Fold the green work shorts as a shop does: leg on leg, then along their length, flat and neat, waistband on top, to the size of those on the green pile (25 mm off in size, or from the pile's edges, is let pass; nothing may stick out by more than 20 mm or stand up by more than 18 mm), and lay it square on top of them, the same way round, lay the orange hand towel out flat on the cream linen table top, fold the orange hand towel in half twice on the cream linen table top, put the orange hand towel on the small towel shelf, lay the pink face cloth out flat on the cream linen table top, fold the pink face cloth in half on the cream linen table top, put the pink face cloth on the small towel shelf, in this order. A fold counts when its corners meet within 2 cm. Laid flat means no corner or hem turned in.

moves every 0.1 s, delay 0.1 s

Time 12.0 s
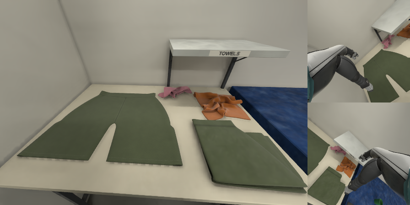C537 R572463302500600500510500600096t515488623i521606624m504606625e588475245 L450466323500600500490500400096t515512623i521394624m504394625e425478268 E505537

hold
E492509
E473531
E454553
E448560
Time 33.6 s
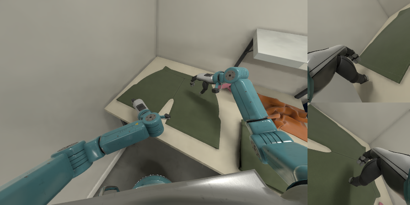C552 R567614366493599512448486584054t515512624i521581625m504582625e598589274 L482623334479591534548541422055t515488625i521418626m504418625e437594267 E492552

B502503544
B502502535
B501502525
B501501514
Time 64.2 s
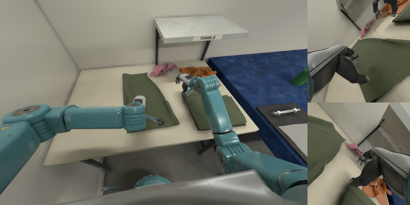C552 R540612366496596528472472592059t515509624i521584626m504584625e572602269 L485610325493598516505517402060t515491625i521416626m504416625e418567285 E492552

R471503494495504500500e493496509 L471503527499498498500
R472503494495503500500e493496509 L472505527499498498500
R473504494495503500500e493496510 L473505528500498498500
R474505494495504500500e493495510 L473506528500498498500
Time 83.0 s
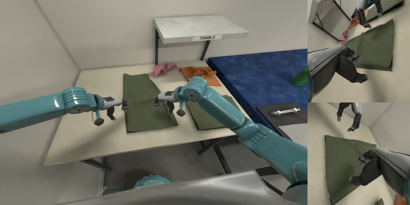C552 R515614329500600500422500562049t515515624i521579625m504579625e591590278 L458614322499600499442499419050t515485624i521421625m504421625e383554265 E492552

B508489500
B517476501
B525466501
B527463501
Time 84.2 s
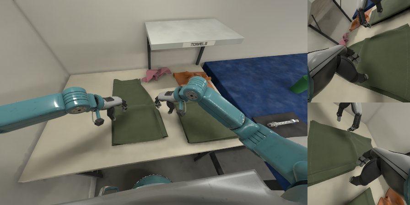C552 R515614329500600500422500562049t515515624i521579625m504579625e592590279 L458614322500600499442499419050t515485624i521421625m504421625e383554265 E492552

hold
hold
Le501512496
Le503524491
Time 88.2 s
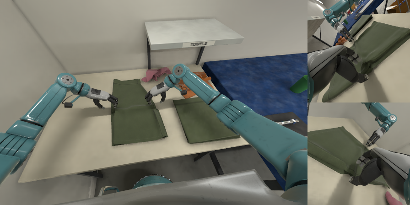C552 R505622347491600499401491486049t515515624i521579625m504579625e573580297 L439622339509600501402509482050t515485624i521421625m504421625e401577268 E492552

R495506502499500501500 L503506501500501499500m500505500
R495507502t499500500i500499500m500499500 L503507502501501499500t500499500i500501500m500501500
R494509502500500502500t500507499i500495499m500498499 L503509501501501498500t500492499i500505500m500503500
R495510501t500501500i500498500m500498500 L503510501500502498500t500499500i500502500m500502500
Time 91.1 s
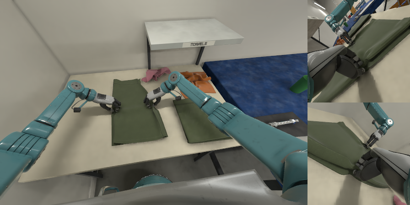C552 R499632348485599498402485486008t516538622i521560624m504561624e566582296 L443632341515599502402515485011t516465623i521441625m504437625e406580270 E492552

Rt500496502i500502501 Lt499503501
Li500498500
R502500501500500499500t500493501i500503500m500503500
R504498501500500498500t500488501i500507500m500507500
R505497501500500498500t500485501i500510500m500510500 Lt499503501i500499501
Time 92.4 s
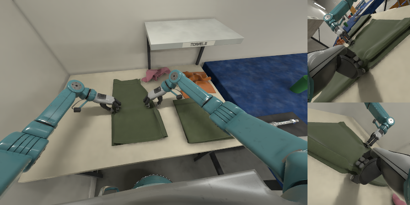C552 R501631348488599498402488486037t515520624i521573625m504573625e567581296 L444632340515599502402515486013t516466623i521439625m504437625e407580270 E492552

R500504500
L500503500
hold
Rt499502500i500498500m500498500
R498504500500500502500t499503500m500499500
R497504500500500504500t500515497i500490498m500495499
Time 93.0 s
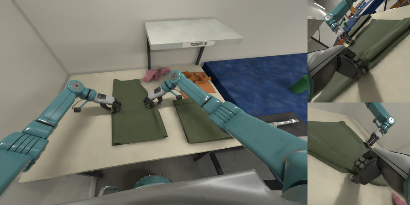C552 R501631348488599498402488486037t516520624i521572625m504572625e566581297 L444632341515599502402515486014t515466623i521439625m504437625e406580270 E492552

Rt502530492i500482495m500491497
R498505499499500502500t503536487i499479493m500489496
Rt502522492i500486496m500491498
Rt500506499i500494499m500496500
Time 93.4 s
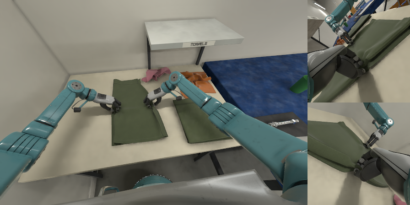C552 R500632348485599498402485486002t517543618i520559622m504563622e566582296 L444632340515599502402515486014t516466623i521439625m504437625e407580270 E492552

R501501501t500498502i500498501m500500502
R500502501500500501500t499496503i500499501
R498502500499500504500t499495503i500500501
R498502500499500505500t499496502m500499501
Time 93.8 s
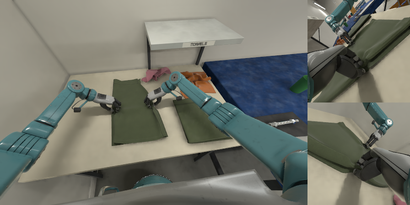C552 R499632348483599498402483486005t516540621i521559624m504562624e566582296 L444632340515599502402515486014t515466623i521439625m504437625e406580270 E492552

Rt499496502i500501501
Rt499496501
hold
Rt499496501
R499503500500500501500m500500501
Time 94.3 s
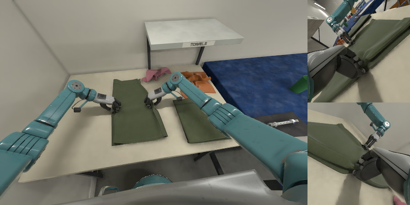C552 R499632348480598497403479486007t516538622i521560625m504561624e566582295 L444632341515599502402515486014t515466623i521439625m504437625e406580270 E492552

Rt499495502i500501501
R498503500500500502500
R496503500499500503500i500501500
R495503499499500503500t499498501
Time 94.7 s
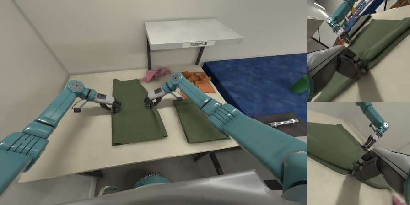C552 R498631348477597497404477486010t517535624i521561626m504561625e566583295 L444632341515599502402515486014t515466623i521439625m504437625e406580270 E492552

R495503499499500503500i500499500
R494504498499500504500
R494503498499500504500
R495503498500500503500m500499500
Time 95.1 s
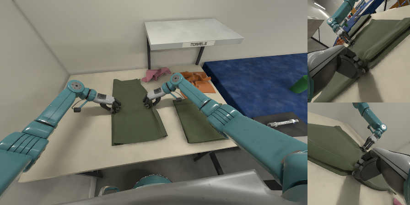C552 R496631348473596496405472486011t516534624i521560625m504561625e565583295 L444632341515599502402515486014t515467624i521439625m504437625e406580270 E492552

R496503499500500503500
hold
hold
hold
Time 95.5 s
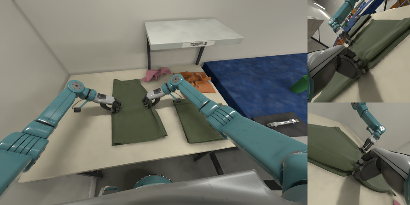C552 R495631347470595496406469486010t516534624i521559625m504560625e564584294 L444632341515599502402515486014t515467624i521439625m504437625e406580270 E492552

R497504499500500495500t500509498i500495498m500497499 L501503500500500498500t501494498i500505498m500503499
R495504499501500491500t502521492i499486495m500493497 L502503500501500496500t502481493i500514495m500507497
Rt504533484i499479490m500488494 L502503500500500496500t504469486i499521491m500511496
R498501500500500498500t504531483i499480490m500489495 L501502500500500498500t504470485i499519491m500511496
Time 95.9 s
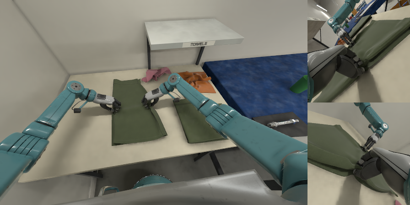C552 R494632347477597497404477486000t516541622i520555624m504556624e564583295 L444632340518598503403518486003t516460622i521445623m504440624e407581270 E492552

Lt504472485i499518491
Rt505531483i500479490m501491496 Lt504471485i500520491m501508497
Rm501490496 Lm501508496
Ri499478489 Lt503470484i498521490m501509496
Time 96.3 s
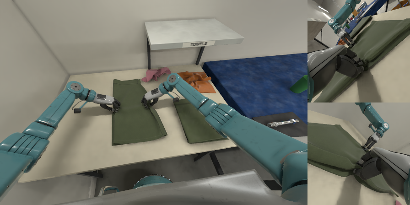C552 R494632347478597497404478486000t516542622i522555624m504555623e563583295 L444632341519598503403519486000t516458622i521445624m504444623e407581270 E492552

Rt504532482m501490495 Li499522489
Ri497477489m502490495 Lt504470483i499523489m500510496
hold
Lt504469483
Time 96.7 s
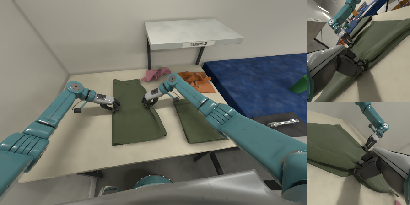C552 R494632347478597497404477486000t516542622i521555625m504553623e563583295 L444632341519598503403519486000t516458622i521445624m504445623e407581270 E492552

Rt504532482m500490495 Li498523489
Ri497476488 Lm501510495
Rt504532482 Lt504468482i498523488
Rm500490495 Li497523488
hold
R500500500i498475487 L500502499
R500499500500500501500 L500500499499500499500
R501496500500500503500t505532482m501490495 L499498499500500498500
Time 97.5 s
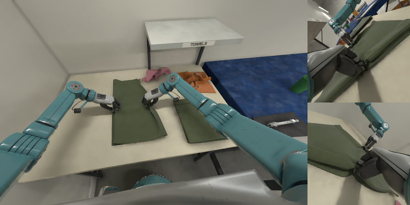C552 R494632347478597497404477486000t515543622i521555625m504553623e563583295 L444632341519598503403520486000t517459622i522446625m505446623e407581270 E492552

R501492501500500504500 L499494499501500496500
R501491500499500504500 L499492499501500496500
R501491500499500504500 L499491500500500496500
R501491500499500504500 L499491500500500496500t503467482
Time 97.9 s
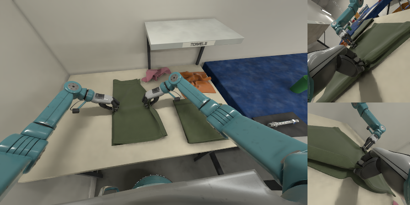C552 R494629347474596497405473486000t515543622i521555625m505553623e565583295 L444630340523597504404524486000t517459622i522446625m505446623e406581269 E492552

R501491500499500504500 L499490500501500495500
R500493500500500504500 L499492500
R500495500500500503500 L499495500500500498500i497524488
L500497500
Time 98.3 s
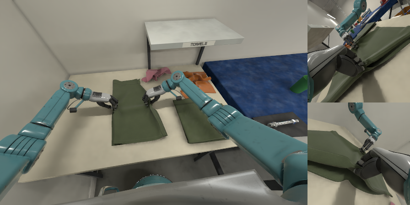C552 R495625347467594495407467487000t516543622i521555625m505553623e566584294 L444626340529596505406530486000t517458623i522445625m505446623e405581268 E492552

R500499500 L500499500500500499500m500510495
Lt504467481
Li498525487
hold
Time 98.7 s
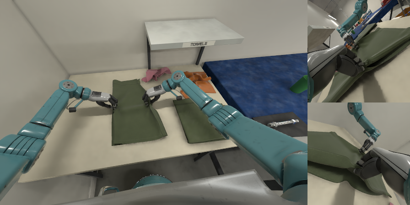C552 R494625347466594495407466487000t516543622i521555625m505553623e566584294 L444625340531595504406531486000t516458623i521445625m506447623e405581269 E492552

hold
R500501500500500499500 Li498525487
R499503500500500498500
R498505500501500497500
R497507500501500496500 Lt504466481
R496507500501500495500
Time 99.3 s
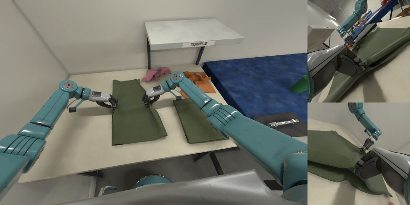C552 R494626347469595496406469487000t516543622i521555625m505553623e566583294 L444625340531595504406531486000t517459623i522446625m506447624e405581269 E492552

R497507500501500495500 Lm499510495
R498505499500500496500
R499504499
R499502500500500499500 Li497526487
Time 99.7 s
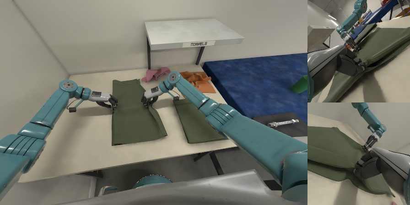C552 R493629347475597496404475486000t516543622i521555625m505553623e564583295 L444625340531595504406531486000t517458623i522445625m504448623e405581269 E492552

R500501500 Lt504466481
hold
Lt504465480
Li497526486m501508496
R500500500t504527485i499479489m500493496
R500498500500500499500t501509496i500493496m499502500
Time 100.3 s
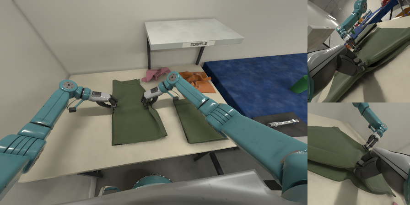C552 R493629347476597496404476486000t516543622i521555625m505553623e563583295 L444625340531595504406531486000t517458623i522446625m504449623e405581269 E492552

R501497500501500498500t500489501i500508499m499512501
R501496500501500497500t499482502i500512500m499515502
Rt500479503i500513501m500514502
Rt500488502i500508501m500506501
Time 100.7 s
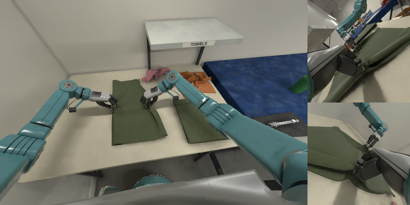C552 R493628347479598497403479486011t515536623i521561624m504563624e564582295 L444625340531595504406531486000t517458623i522446625m504450623e405581269 E492552

Rt500497500i500502500
Rt500501500
Ri500499500m500499500
R500497500500501499500t500495500i500505500m500505500
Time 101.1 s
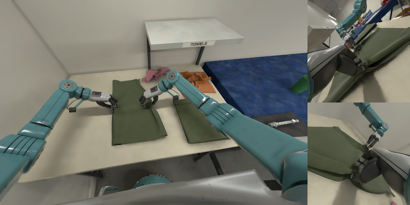C552 R494628347479598497403479486029t515525624i521569625m504569625e564582295 L444625340531595504406531486000t517458623i522446625m504450623e405581269 E492552

R501494500500504498500t500490500i500511500m500511500
R502490500500507497500t500488500i500512500m500512500
R503486500500509495500
R503486500500512494500e515498500
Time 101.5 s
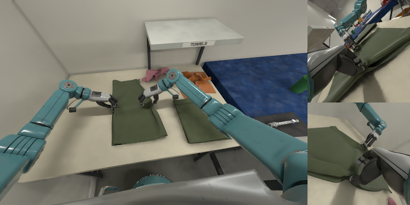C552 R494625347483598499402483493049t515515625i521579625m504579626e566583295 L444625340531595504406531486000t517458623i522446625m504450623e405581269 E492552

R503489500500514495500
R504494500500515496500
R504498501500515498500
R504500500499516499500
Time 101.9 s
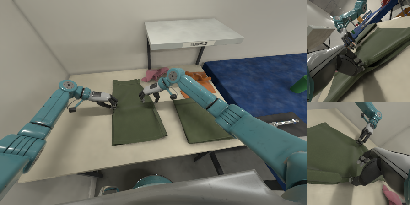C552 R496621347490599501401490514053t515512625i521581625m504581626e572583294 L444625340531595504406531486000t517458623i522446625m504450623e405581269 E492552

R504500500499516499500
R504500500499516499500
R504499501500516499500
R504500501500516499500
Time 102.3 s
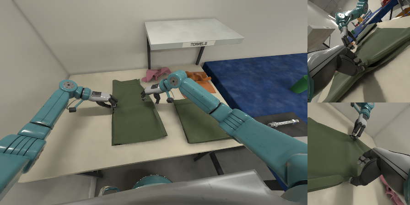C552 R498620347492600502407492537053t515512625i521581625m504581626e575585291 L444625340531595504406531486000t517458623i522446625m504450623e405581269 E492552

R504500500499516499500
R504500500499516499500
R504500500500516499500
R504500500500516499500
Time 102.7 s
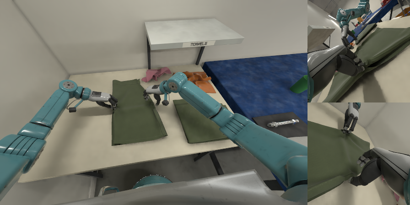C552 R500620348494600503419493558053t515512625i521581625m504581626e577588288 L444625340531595504406531486000t517458623i522446625m504450623e405581269 E492552

R504500500499516499500
R503500501499516499500
R503501500499515499500
R503500500500515499500
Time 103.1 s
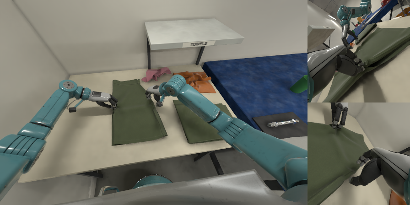C552 R501621348496600503435495576053t515512625i521581625m504581626e575591285 L444625340531595504406531486000t517458623i522446625m504450623e405581269 E492552

R503500500500514499500
R503500500500511499500
R502500501500508499500
R501500501500505499500
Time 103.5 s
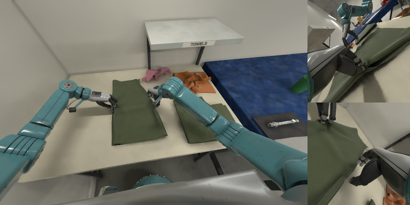C552 R503621348498600503450496586053t515512625i521581625m504581626e573593284 L444625340531595504406531486000t517458623i522446625m504450623e405581269 E492552

R500500500
hold
R500500500500500500500
R500500500t500502500i500499500m500499500
R501500500500499501500t500504500i500498500
R502500500501496501500t500508499i500496500m500497499
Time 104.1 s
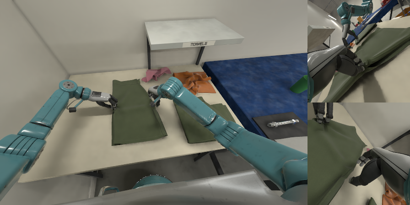C552 R503621348498600503453496588053t515513625i521581625m504581626e572593283 L444625340531595504406531486000t517458623i522446625m504450623e405581269 E492552

R505500500501493502500t500501500i500499500m500499500
R507500500502490503500t500498500
R507500500503488503500
R508501500503486503500
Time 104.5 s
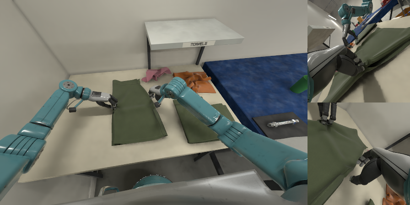C552 R505620348495600505445493583047t515516624i521579625m504579625e576593283 L444625340531595504406531486000t517458623i522446625m504450623e405581269 E492552

R508502501502485504500
R508502501502485505500
R507501501503485505500
R506501500503485504500
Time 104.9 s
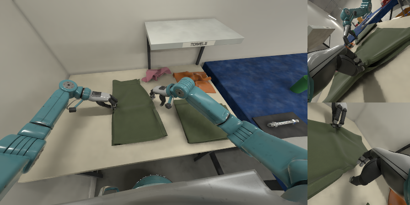C552 R508621348488599507429487569049t515514624i521579625m504580626e584591282 L444625340531595504406531486000t517458623i522446625m504450623e405581269 E492552

R506501501503485504500
R506502501503485504500
R505502500503486504500
R504502500503486504500
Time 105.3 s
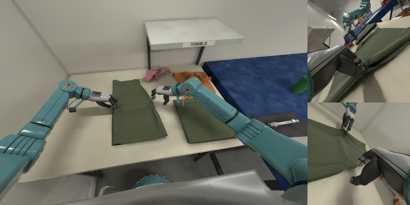C552 R510622349481598509416479551049t515514624i521579625m504580626e589588282 L444625340531595504406531486000t517458623i522446625m504450623e405581269 E492552

R503502500503485504500
R503502501503485504500
R502502501502485505500
R501502501502486506500
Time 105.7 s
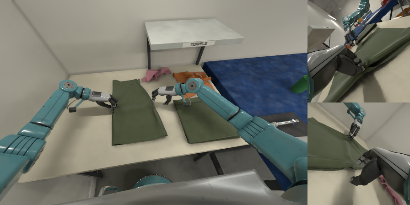C552 R511622349473596508409472531049t515514624i521579625m504580626e590586284 L444625340531595504406531486000t517458623i522446625m504450623e405581269 E492552

R501503500501486507500
R501504500501486508500
R501504501501487509500
R500505501500487508500
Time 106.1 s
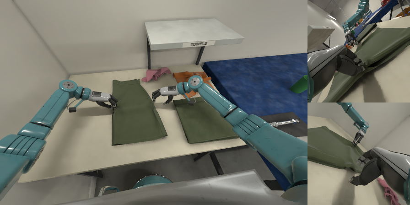C552 R511623349462592503408462511049t515514624i521579625m504580626e586586286 L444625340531595504406531486000t517458623i522446625m504450623e405581269 E492552

R499504501500488508500
R499504501500489507500
R499504500501491506500
R499503500500493504500
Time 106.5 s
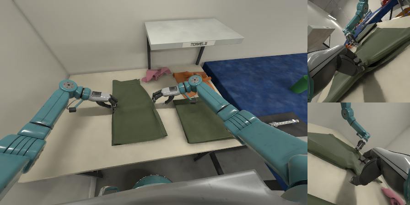C552 R511625349452588497412452496049t515514624i521579625m504580626e579585290 L444625340531595504406531486000t517458623i522446625m504450623e405581269 E492552

R499501500500495502500
hold
hold
R500501500
